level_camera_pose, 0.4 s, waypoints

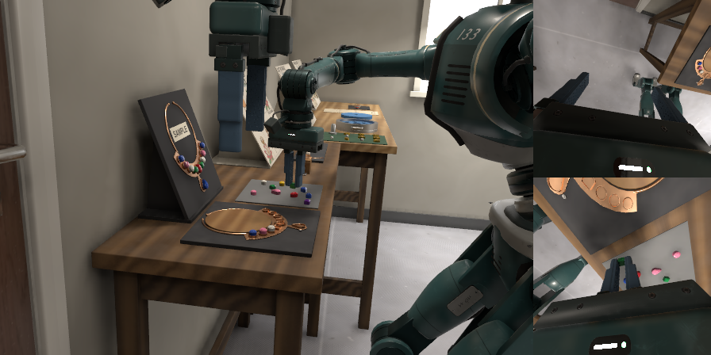R 71 286 1024, 1 100 1, -91 1 42, 11. L -20 86 502, 0 100 0, 16 0 99, 110. Base. Camera 349, 1 26 96, 100 -4 0
R518572506501600501409501542011 L495521375500600500516500599110 B500500500

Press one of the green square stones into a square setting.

R512573482500600500409500542007
